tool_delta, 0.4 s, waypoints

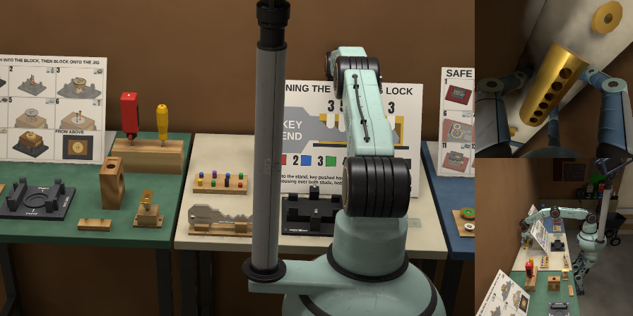R 288 1148 1945, 0 100 1, -1 -1 100, 77, tips 0 -46 146, 40 23 146, -42 24 146. Base. Camera 1163, 0 53 85, 100 -1 0

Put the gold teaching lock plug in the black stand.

R500500501500500500487t500507500i495497500m505497500 B500500500
